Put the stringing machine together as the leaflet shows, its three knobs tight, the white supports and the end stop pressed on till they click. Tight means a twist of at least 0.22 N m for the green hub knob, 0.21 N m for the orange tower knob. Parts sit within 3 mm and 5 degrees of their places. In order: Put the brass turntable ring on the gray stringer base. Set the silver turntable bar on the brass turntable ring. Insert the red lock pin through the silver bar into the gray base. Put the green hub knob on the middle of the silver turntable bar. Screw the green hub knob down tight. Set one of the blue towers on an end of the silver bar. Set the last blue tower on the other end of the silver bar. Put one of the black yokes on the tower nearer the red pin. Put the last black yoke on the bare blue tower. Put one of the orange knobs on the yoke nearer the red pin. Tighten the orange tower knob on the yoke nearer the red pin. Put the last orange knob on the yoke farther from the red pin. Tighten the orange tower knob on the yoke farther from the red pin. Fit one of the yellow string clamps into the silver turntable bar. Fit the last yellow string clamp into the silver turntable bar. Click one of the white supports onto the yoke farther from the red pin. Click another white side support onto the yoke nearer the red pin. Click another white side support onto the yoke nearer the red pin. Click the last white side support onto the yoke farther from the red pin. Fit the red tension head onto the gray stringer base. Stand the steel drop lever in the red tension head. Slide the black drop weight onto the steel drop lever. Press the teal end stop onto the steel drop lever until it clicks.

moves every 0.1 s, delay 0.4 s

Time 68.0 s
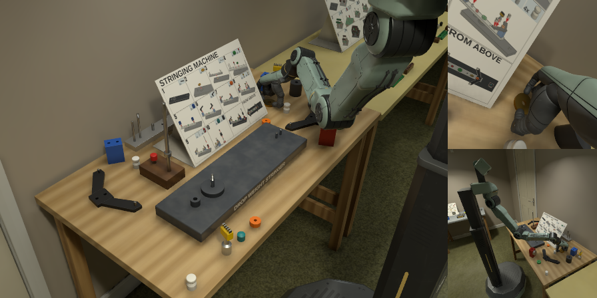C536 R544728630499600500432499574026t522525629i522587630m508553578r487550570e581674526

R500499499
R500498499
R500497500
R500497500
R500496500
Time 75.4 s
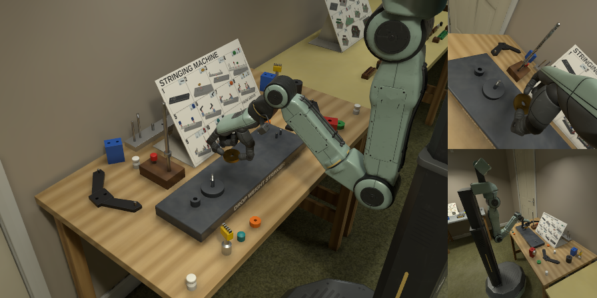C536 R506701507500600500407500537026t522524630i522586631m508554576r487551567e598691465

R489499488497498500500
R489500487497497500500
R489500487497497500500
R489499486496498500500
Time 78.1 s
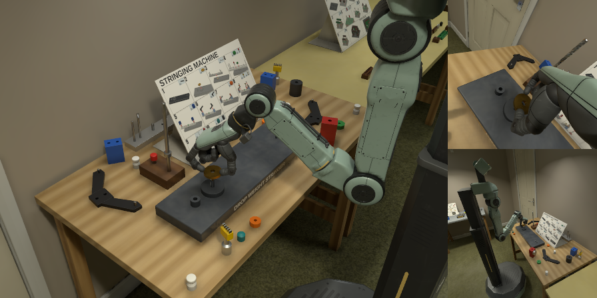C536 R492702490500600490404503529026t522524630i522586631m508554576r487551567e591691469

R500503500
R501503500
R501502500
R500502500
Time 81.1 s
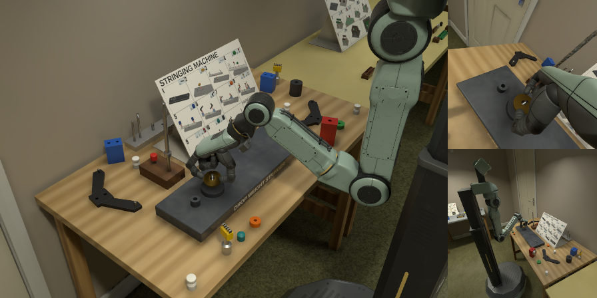C536 R492709490500600490404503529026t522524630i522586630m508554576r487551567e595691468

R500504499
R500504499
R500503500
R500503500
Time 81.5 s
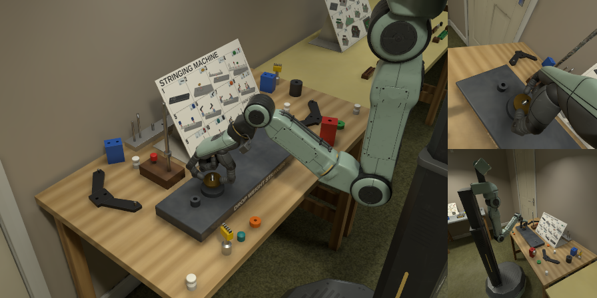C536 R492710490500600490404503529026t522525629i522587630m508554576r487551567e595691467

R500503500
R500503500
R501503500
R501503500
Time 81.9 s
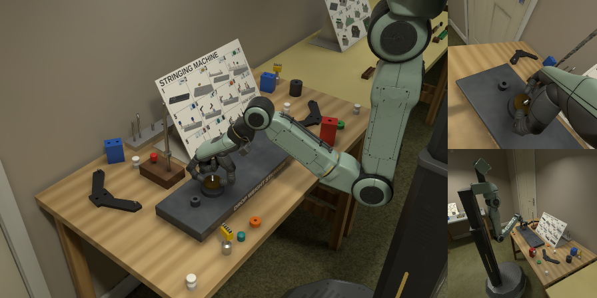C536 R492712490500599490404503529026t521525629i522586630m508554576r487551567e596691467

R500503500
R500503500
R500503499
R500503499
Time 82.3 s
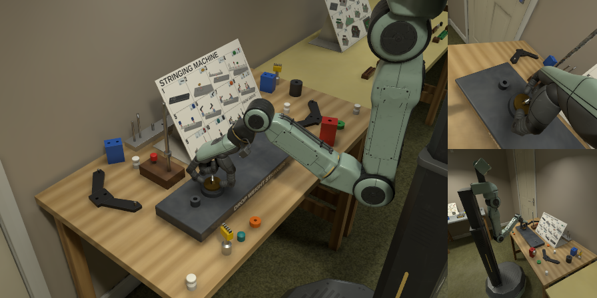C536 R492713490500600490404503529026t522525629i522586630m508554576r487551567e597691467

R500500500
hold
hold
hold
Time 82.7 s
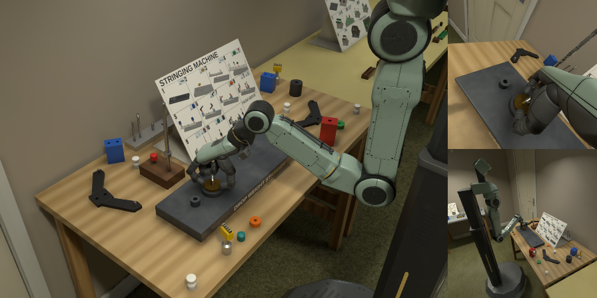C536 R492714490500600490404503529026t522524630i522586630m508554576r487551567e597691467

hold
hold
R500499499t500506498i501493498
Rt500503499i500497499
R500497500t500499500i500500499
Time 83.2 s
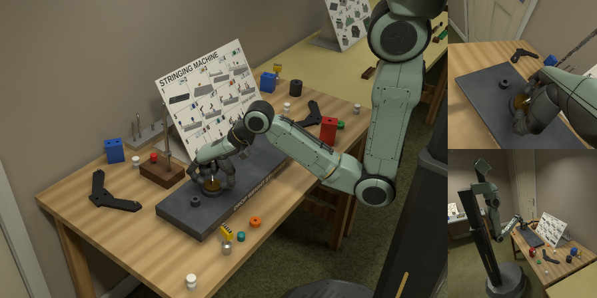C536 R492714490500600490404503529026t522524630i522586630m508554576r487551567e597691467

R501495500i500501500
R500493500t500498500i500501500
R500492500t500498500i500503501m500499502r500499502
R500489500t500497503i499505504m500499507r500498506
R500487500r500499506
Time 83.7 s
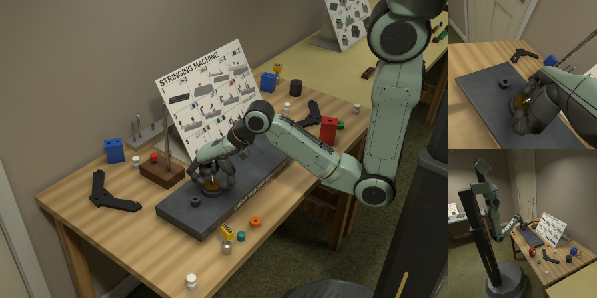C536 R492714490500599490404503529027t522524630i522586630m508554576r487551567e597691467

R500486500i499502502m500500507r500499507
R500484500m500500507r500499506
R500483500r500499505
R500483500m500500504
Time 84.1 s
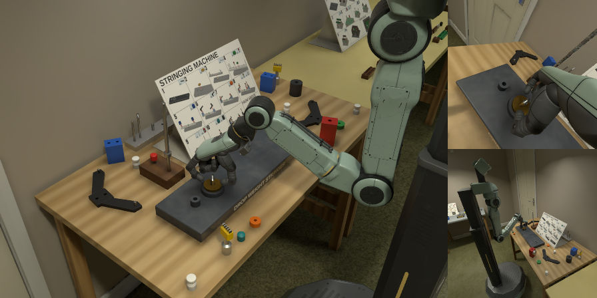C536 R492709490500600490404503529031t522521631i522591633m508553580r487550572e595691468

R500484500
R500485500
R500487500
R500491500t499500499
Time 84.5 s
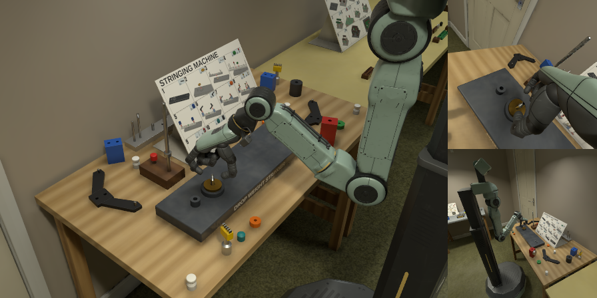C536 R492703490500600490404503529033t522520633i521592634m508553588r487549578e592691469

R499494501
R499495501
R500497500
hold
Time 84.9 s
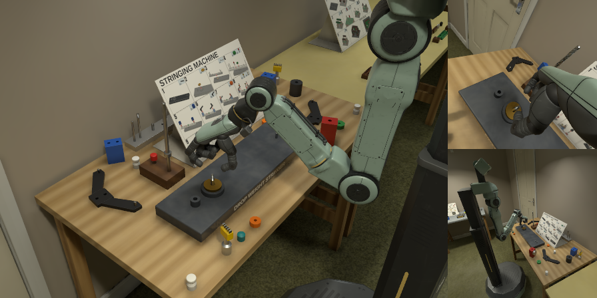C536 R492697490500600490404503529033t522520633i521592634m508553590r487548579e588691470

hold
R501499503
R503498507499501500500
R506497513499502501500
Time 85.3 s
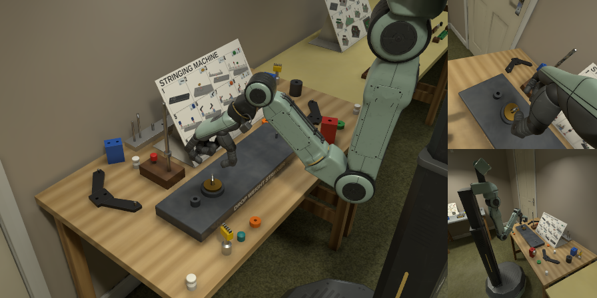C536 R492695490500600490404503529032t521521632i521592634m508553590r487548579e586691471

R509496520499503501500
R513495527498503501500
R516493532498504501500
R517493536498505501500
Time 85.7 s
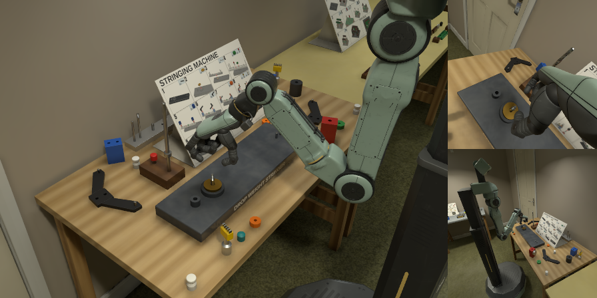C536 R493694492500599489405503530032t521521632i521592634m508553590r487548579e585691471

R516493538498505501500
R516493538498505501500
R517493538498505501500
R517493538498505502500
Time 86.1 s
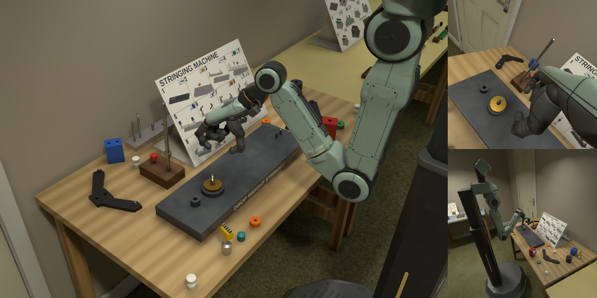C536 R500691506496599486407502536032t521521632i521592634m508553590r487548579e585691472

R517492538498505502500
R518492538498505501500
R518491537498505501500
R517492535498504501500
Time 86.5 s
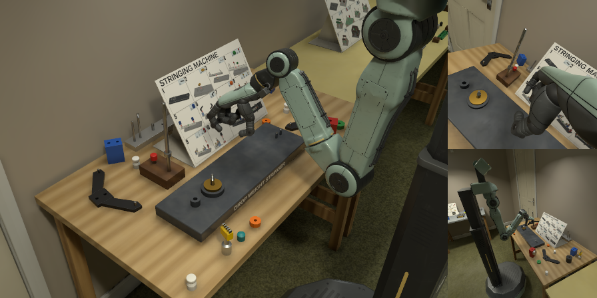C536 R506688521493598483409501542032t521521632i521592634m508553590r487548579e583691476

R516493533498504501500
R513494529499504501500
R511496523499503500500
R507497515499502500500
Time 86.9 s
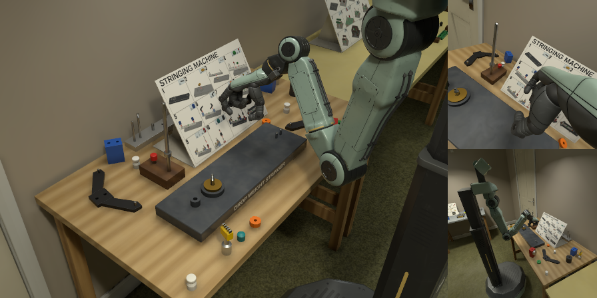C536 R513684537488597480413500548032t521521632i521592634m508553590r487548579e580690484

R504498509
R502499504
hold
hold
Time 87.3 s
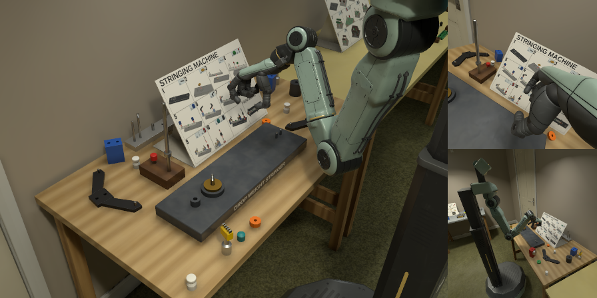C536 R519682549486596477415500553032t521521632i521592634m508553590r487548579e579688493

hold
Rt501499502i500501502m500500501
Rt501494508i501509510m499501513
Rt501483515i502521515m498515539
Rt501474514i506527512m499551554
Rt498475506i506517505m501566541
